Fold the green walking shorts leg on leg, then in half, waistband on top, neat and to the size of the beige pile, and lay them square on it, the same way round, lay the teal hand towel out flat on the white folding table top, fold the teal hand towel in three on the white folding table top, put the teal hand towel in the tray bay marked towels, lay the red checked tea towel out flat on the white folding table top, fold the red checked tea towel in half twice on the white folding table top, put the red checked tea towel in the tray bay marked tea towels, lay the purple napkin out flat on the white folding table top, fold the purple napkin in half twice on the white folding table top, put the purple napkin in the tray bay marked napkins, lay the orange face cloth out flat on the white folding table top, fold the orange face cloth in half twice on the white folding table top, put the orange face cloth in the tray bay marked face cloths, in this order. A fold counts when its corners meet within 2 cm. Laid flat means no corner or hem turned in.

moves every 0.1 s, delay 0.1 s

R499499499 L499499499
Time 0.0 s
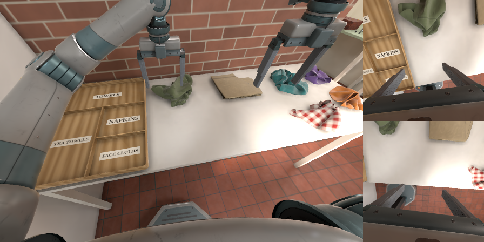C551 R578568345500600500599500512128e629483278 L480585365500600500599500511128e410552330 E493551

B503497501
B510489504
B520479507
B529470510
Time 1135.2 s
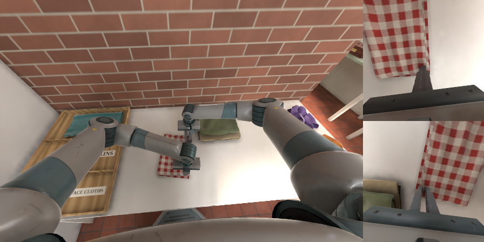C551 R508695366500600500400500502013e581595336 L504695309500600500600500498000e423605319 E493551

hold
R498499499500500500496
R497499499500500500490
R497499499500500500496
R499503499500500500495
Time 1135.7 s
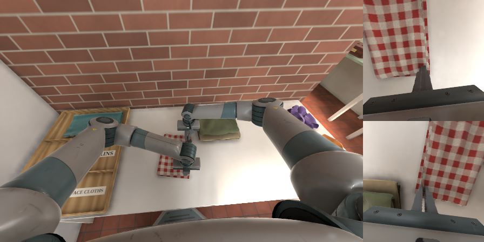C551 R507694366499600499400499502003e580595336 L504695309500600500600500498000e423605319 E493551

R498501500
R498499500501500500500
hold
hold
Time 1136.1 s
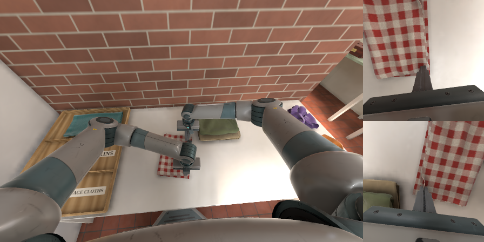C551 R507695366499600499400500502003e580595336 L504695309500600500600500498000e423605319 E493551

hold
R499495499500500502500
R499490499500500504500
R498484499500500507500
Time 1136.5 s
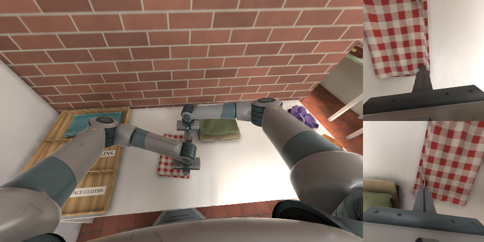C551 R507694366498600500400498502003e581595336 L504695309500600500600500498000e423605319 E493551

R497480498501500509500
R497478498501500510500
R495478496500500511500
R494479496500500511500
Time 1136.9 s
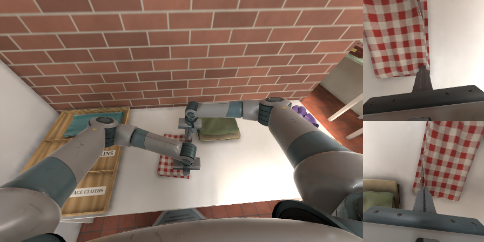C551 R506688365490599500401490502003e586594335 L504695309500600500600500498000e423605319 E493551

R491480495500500511500
R491483495500500509500
R491486495500500508500
R494491497
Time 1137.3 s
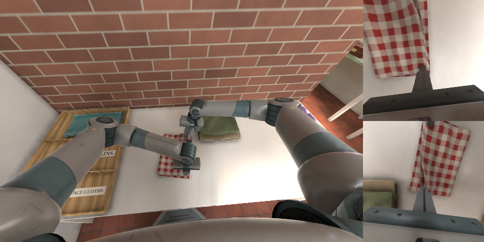C551 R503682364478598500402478502003e593593333 L503695309500600500600500498000e423605319 E493551

hold
R498497499
R499498499
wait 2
R504498499501500502500
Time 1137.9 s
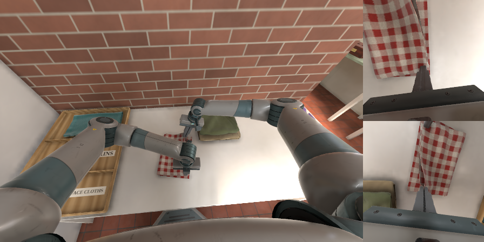C551 R502681364476597500403476502003e594592332 L503695309500600500600500498000e423605319 E493551

R508498499501500504500
R509498499
R506499499
hold
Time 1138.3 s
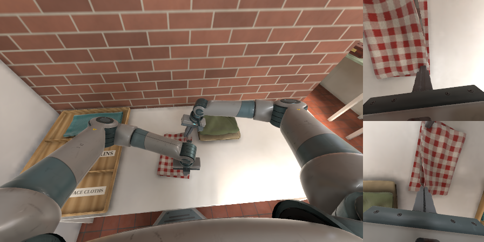C551 R504681364473596501404473502003e598593331 L504695309500600500600500498000e423605319 E493551

hold
hold
hold
hold
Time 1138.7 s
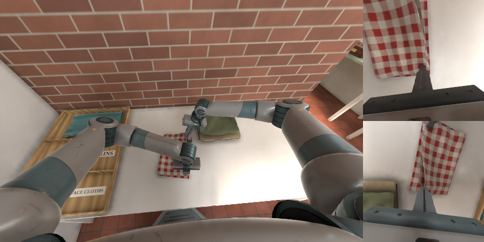C551 R505681364472596501404472502003e598593331 L503695309500600500600500498000e423605319 E493551

hold
R501502500500500501500
R502505501500500503500
R504509501500500504500
R506511502500500505500
R506512502501500505500
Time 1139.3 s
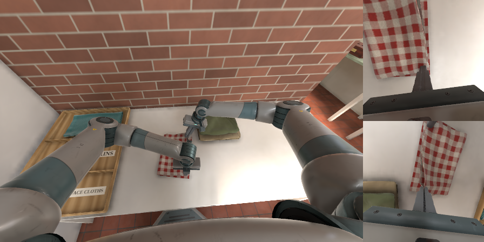C551 R506682364471596500404471502003e600594330 L504695309500600500600500498000e423605319 E493551

R506513502501500505500
R505514501501500505500
R504514501500501504500
R503512500500501503500
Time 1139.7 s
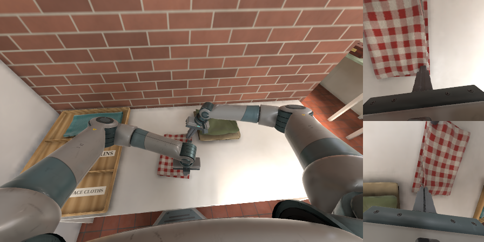C551 R508687365465594501406465501003e603597326 L503695309500600500600500498000e423605319 E493551

R501510500500500503500
R500505500501500502500
hold
hold
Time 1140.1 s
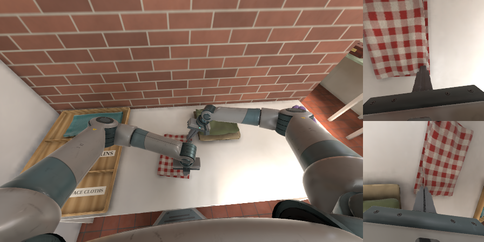C551 R508690365462593500407462502003e603599325 L503695309500600500600500498000e423605319 E493551

hold
R503498499500500500514
R507497499500500499523
R510495499500500495500
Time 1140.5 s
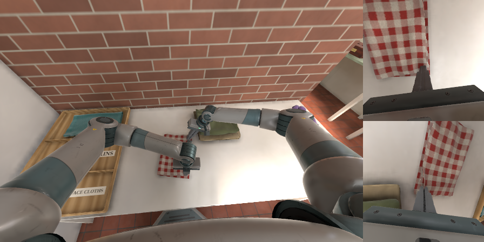C551 R509691365462593501407462502005e603599325 L503695309500600500600500498000e423605319 E493551

R510492499500500490500
R506486499499500485500
R500480500499500483500
R495477500500500484500e471479523
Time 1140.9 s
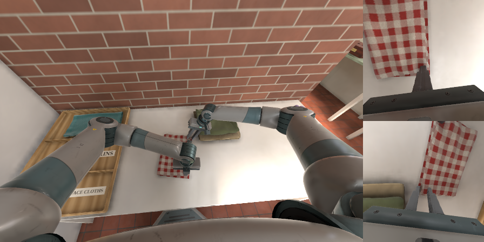C551 R512689365469595501405469502026e603596327 L503695309500600500600500498000e422605319 E493551

R494479499500500487500
R495484499500500491500
hold
hold
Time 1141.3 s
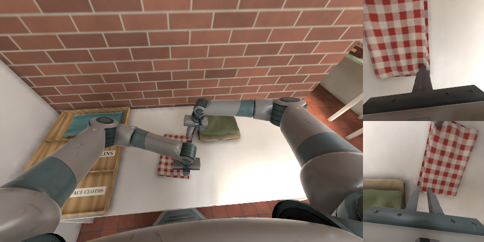C551 R510683365485599500401485502026e595590333 L504696309500600500600500498000e423605319 E493551

hold
hold
L500495498
L500489498500500500514
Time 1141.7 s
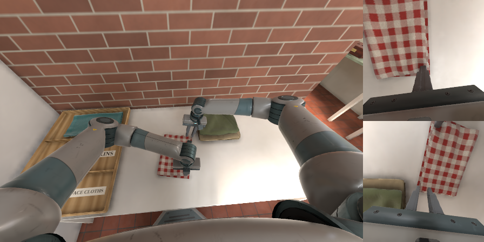C551 R510682365486599500401486502026e594590333 L503696309500600500600500498000e423605319 E493551

L499480499500500500507
L497474500
L492472501500500500511
L487474501500500500516
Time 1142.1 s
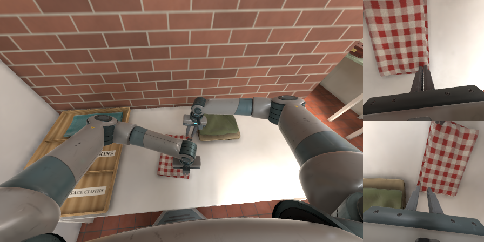C551 R510682365486599500401486502026e594590333 L503690309500600500600500498005e422603320 E493551

L484478501
L484482501
L488489500e488489503
L493494500
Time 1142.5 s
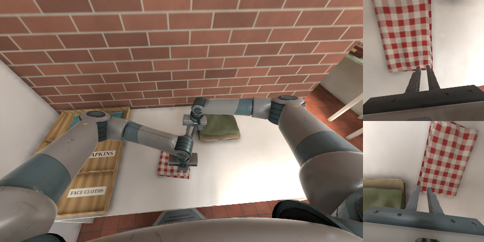C551 R510682365486599500401486502026e595590333 L498683310500600500600500498020e417598321 E493551

hold
hold
hold
R501503501500500497492
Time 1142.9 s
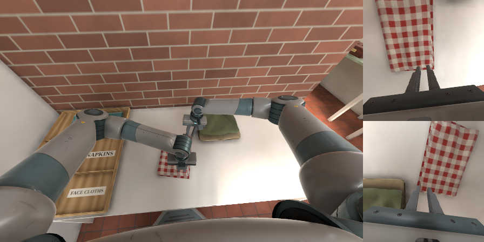C551 R510682365486599500401486502026e594590333 L498682310500600500600500498020e416597322 E493551

R502508504500500494481
R504515506500500490500
R504521506500500488474
R503527503500500490500
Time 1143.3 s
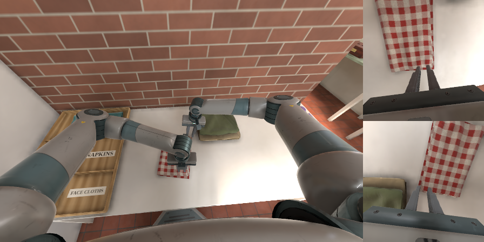C551 R511685367492600500400492502026e591591334 L498682310500600500600500498020e416597322 E493551

R501529501
R500525499
R501518499
hold
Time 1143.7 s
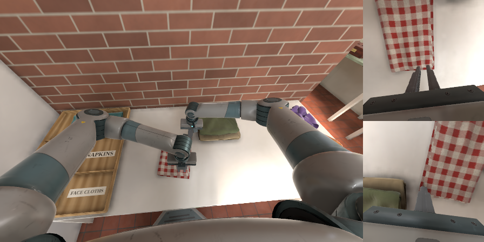C551 R512694368499600499400499502000e585594335 L498682310500600500600500498020e416597322 E493551

R500504499
hold
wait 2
R500494499
R501487499
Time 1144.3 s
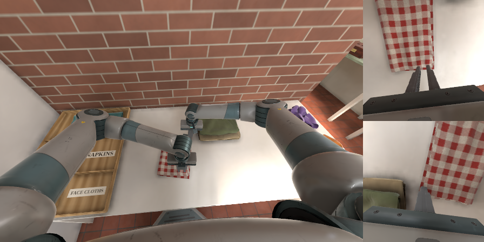C551 R512695368499600500400499502000e584596335 L498682310500600500600500498020e416597322 E493551

R500478499
R498472499500500499514
R493470500500500499508
R489471500500500499510
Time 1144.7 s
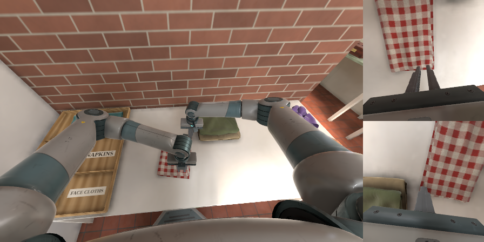C551 R512691368499600500400499502000e585593335 L498682310500600500600500498020e416597322 E493551

R487476500
R487481499
R490488498
hold
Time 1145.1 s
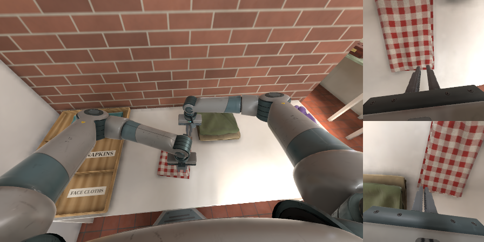C551 R509683368500600500400500502006e584590337 L498682310500600500600500498020e416597322 E493551

hold
R499498499
hold
hold
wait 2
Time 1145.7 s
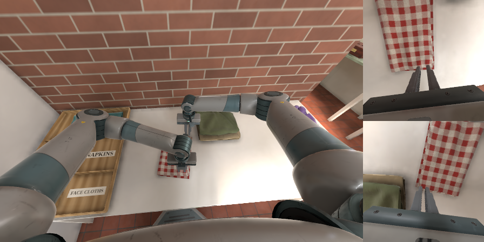C551 R507681368500600500400500502010e583589338 L498682310500600500600500498020e416597322 E493551

R487499498500500500506 L491497501500500499504
R474499496500501499517e474500507 L481495503500501498512
R458498495500501498500 L468494507
R447498496500502497511 L458495509500502497507
R442497496500502497500 L453495510500502497500
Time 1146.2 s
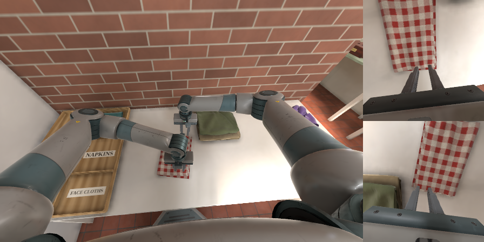C551 R501681367501600499400501503027e577589339 L493681311501600500600499497032e410595321 E493551

R442498496500503497504 L452496510500502497503e447483485
R444502495 L453501510500502497500e450485484
R447507496501502498500 L455508511e455488482
R456514495 L461515510
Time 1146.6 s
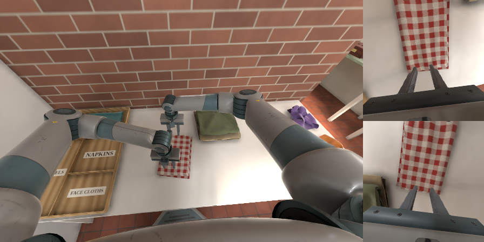C551 R482681366504600499400504505042e555591340 L478681315505600500600495495042e391590315 E493551

R466517496 L468518508
R479514497 L479515504
hold
R497503499
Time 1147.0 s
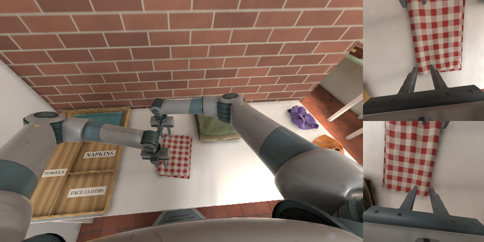C551 R472686365506600499400506506042e545593339 L469685317506600500600494494042e385591312 E493551

hold
hold
hold
hold
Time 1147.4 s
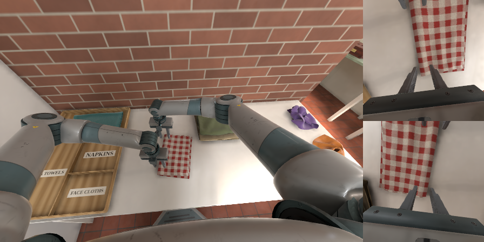C551 R471687365505600500400505506042e544594338 L467686317505600500600495494042e384591311 E493551

hold
L502499499
R502499499 L503499500
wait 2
L502499499
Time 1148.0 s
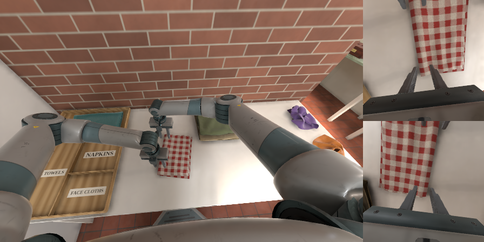C551 R471687365505600500400505506042e544594338 L468686318505600500600495494042e385591311 E493551

hold
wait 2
R500504500 L500505499
R499510500 L499512500
R498518500 L499520500
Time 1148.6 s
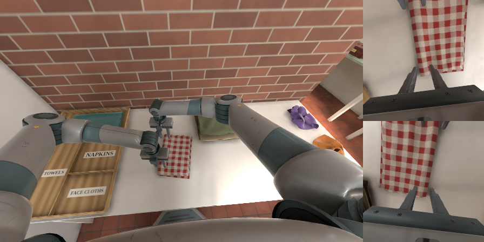C551 R471687366505600500400505506042e544595338 L468687318505600500600495494042e385592311 E493551

R498523499 L499524501
R499523499 L500523500
R500519498 L501519500
R501512499 L501512500
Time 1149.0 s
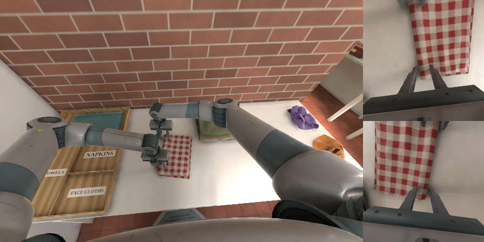C551 R470694366505600499400505506042e541598336 L467694318505600500600495494042e386596309 E493551

hold
hold
hold
hold
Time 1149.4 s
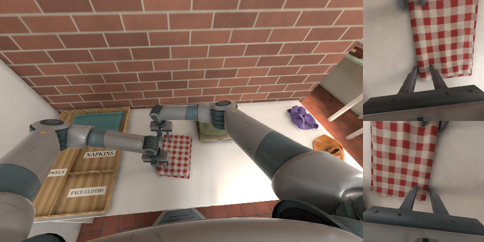C551 R470696366505600500400505506042e540599336 L467696318505600500600495494042e386597310 E493551

hold
R502503499499500501494 L502501499500500500494
R503502499499500501489 L503501499500500500489
R504502499 L503502499
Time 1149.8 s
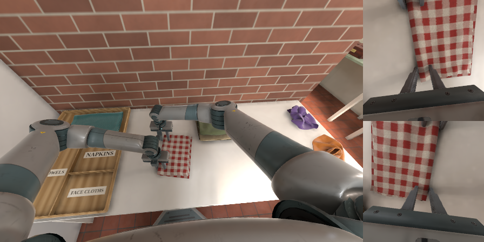C551 R470696366506600500400506506031e540599336 L468696319506600500600494494031e386597310 E493551

R505502498500500501495 L504502499500500501495
R506502498 L504502499
R506503498500500500494 L504501499500500501495
R507503498 L505501499
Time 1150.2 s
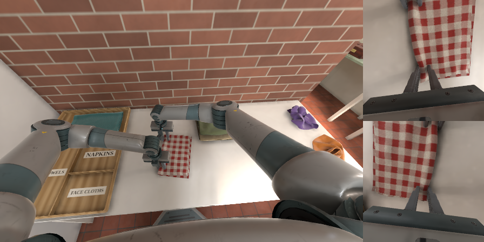C551 R471696366505600500400505506022e542599336 L469696318506600500600494494021e387597310 E493551

R507503498499500500494 L504502499500500501495
R508503498 L505501498
R508504498 L505501498
hold
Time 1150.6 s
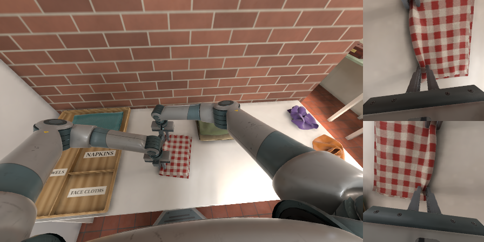C551 R472696366505600500400505506018e543599336 L470696318505600500600495494017e388597310 E493551

hold
hold
hold
R505504499500500500493 L502501499500500500494
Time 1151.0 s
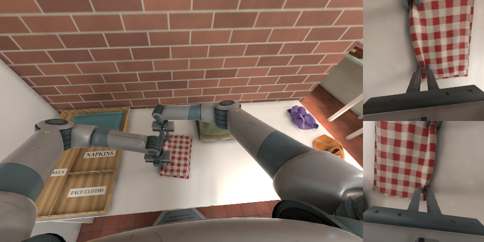C551 R473696366505600500400505506018e544599336 L471696318505600500600495494017e389598311 E493551

R506503499500500500491 L503501499500500500492
R508503499 L505501498e504499504
R508503499499500499497 L505501498e505499504
hold
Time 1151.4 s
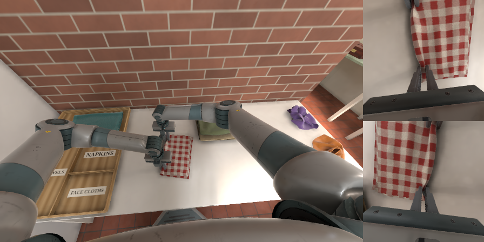C551 R474696366505600500400505506006e545599337 L471696318505600500600495494015e389598311 E493551

L503501499
R504503498500500500500
hold
hold
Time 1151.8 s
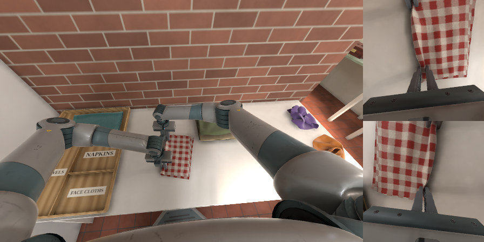C551 R474695366505600500400505506006e545599337 L472696318505600500600495494015e390597312 E493551

hold
R504502499499500500497 L502500498
R504500499 L502499498
R505500499
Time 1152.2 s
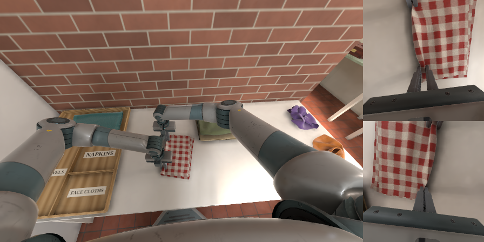C551 R474695366505600500400505505002e546599337 L472696318505600500600495494015e390597312 E493551

L502499499
hold
R503501498500501499490
hold
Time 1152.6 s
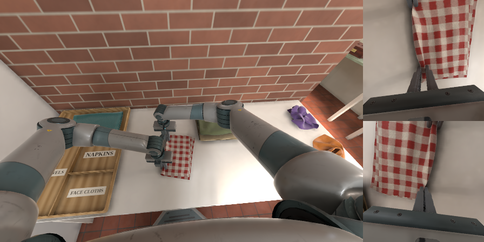C551 R475695365505600499400505506002e546599337 L472695318505600500600495494014e390597312 E493551

hold
R502500499500500500500
hold
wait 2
R500494499500500498500 L499493499500500498500
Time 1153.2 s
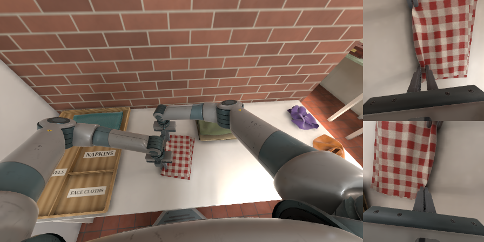C551 R475695365505600499400505506002e546599336 L472695318505600500600495494014e390597312 E493551

R498488498500500495500 L497487498499500495500
R489484498500499494500 L489483497499500494500
R479484496500499493500 L481483496500499493500
R469486494500498493500e451490495 L473486495500498494500
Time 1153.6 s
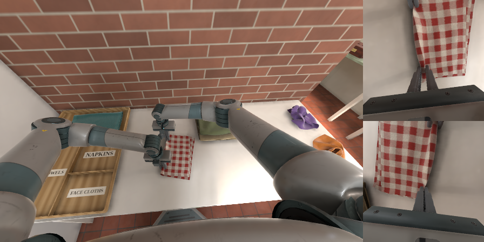C551 R473693365509600499401509506002e541597336 L470692317510600499599490494014e383594309 E493551

R463489492500498494500e445492490 L467489495500497494500
R460491492500497495500e443493487 L465492494500497495500
R460493493500497496500 L465493493500497496500
R460493494501496498500 L466494492500497498500
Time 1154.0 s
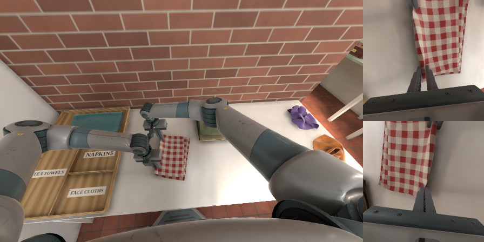C551 R462690363516599499401516503002e525594333 L461689316516599500599484497013e371591301 E493551

R460493494501497499500 L467494491499497499490
R461493492501497500500 L467494490499497500500e473486478
R463493490501497500500 L469495490500497500500e475487478
R469494491501497500500 L473497490e479489481
